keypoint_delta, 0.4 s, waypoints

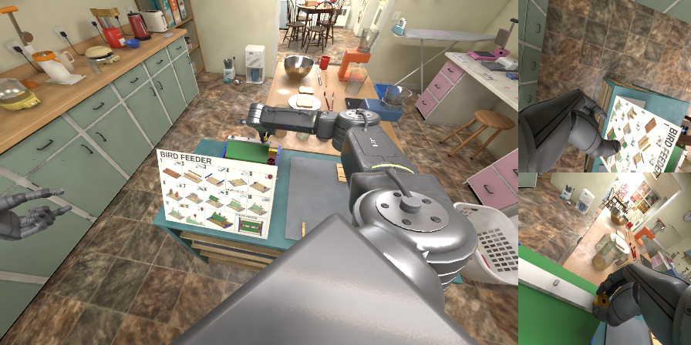R 25 515 593, 0 100 0, 42 0 91, 16, tips 13 23 104, 20 51 105, 5 54 105, -9 36 47, -18 35 42. L -424 330 178, 60 40 69, 32 -91 25, 25, tips 13 -13 105, 13 -66 106, 6 -37 62, -8 -34 56, -18 -33 50. Base. Head -35 52. Camera 685, 0 79 61, 100 0 0

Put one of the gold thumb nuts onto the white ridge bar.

R501501500498499495502500503t500499500i500501500m500501500r500499500l500500500 L500500500502496501499504499t500500500i500500500m500500500r500500499l500500500 B500500500 E501500
